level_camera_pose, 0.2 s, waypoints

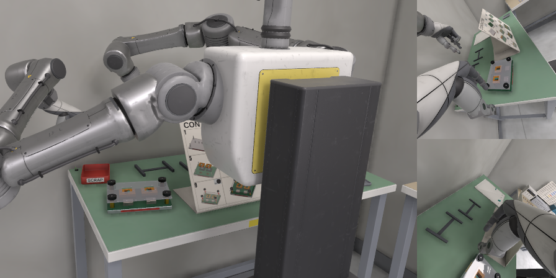R -200 332 1316, 0 100 1, 86 0 52, 17, tips 14 25 134, 17 70 134, 7 47 80, -11 44 70. L -364 363 1039, 0 100 0, -66 0 -75, 24, tips 14 -23 134, 17 -78 136, 6 -47 80, -11 -43 72. Base. Camera 589, 1 30 96, 100 -4 0
R450583579500600501586500552017t500500500i500500500m500500500r500500500 L409591510500600500434500425024t500500500i500500500m500500500r500500500 B500500500

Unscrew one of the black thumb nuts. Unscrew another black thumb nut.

R450598572500600500600500498022t500499501i499508501m500500501r500500501 L419603515501600500408501461022t500499500i500501500m500500501r500499499 B500501500
